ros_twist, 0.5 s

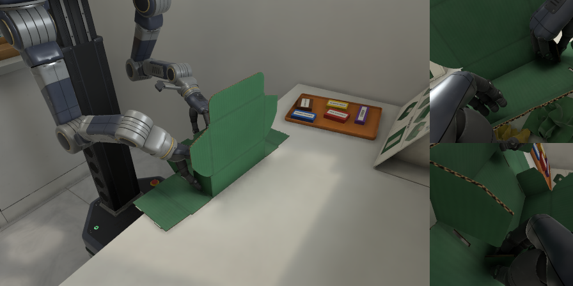R 521 -111 19, 41 -7 -91, 17 99 1, 0, tips 13 39 124, 20 52 124, 5 52 126, -13 52 122, -27 53 109. L 404 54 37, 30 -30 -91, -93 10 -34, 45, tips 15 -17 124, 21 -76 126, 4 -76 126, -12 -77 122, -27 -78 109. Base. Camera 929 -551 565, -51 64 -57, 80 60 -4

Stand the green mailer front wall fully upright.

right_twist: {linear: {x: 0.000, y: 0.000, z: 0.000}, angular: {x: 0.00, y: 0.00, z: 0.00}}
right_gripper: {position: 0.000}
right_thumb: {thumb_x: 0.000, thumb_y: 0.000, thumb_z: 0.000}
right_index: {index_x: 0.000, index_y: 0.000, index_z: 0.000}
right_middle: {middle_x: 0.000, middle_y: 0.000, middle_z: 0.000}
right_ring: {ring_x: 0.000, ring_y: 0.000, ring_z: 0.000}
right_little: {little_x: 0.000, little_y: 0.000, little_z: 0.000}
left_twist: {linear: {x: 0.000, y: 0.000, z: 0.000}, angular: {x: 0.00, y: 0.00, z: 0.00}}
left_gripper: {position: 0.029}
left_thumb: {thumb_x: 0.000, thumb_y: -0.009, thumb_z: 0.000}
left_index: {index_x: 0.000, index_y: 0.017, index_z: 0.000}
left_middle: {middle_x: 0.000, middle_y: 0.015, middle_z: 0.000}
left_ring: {ring_x: 0.000, ring_y: 0.014, ring_z: 0.000}
left_little: {little_x: 0.000, little_y: 0.014, little_z: 0.000}
cmd_vel: {linear: {x: 0.000, y: 0.000}, angular: {z: 0.000}}
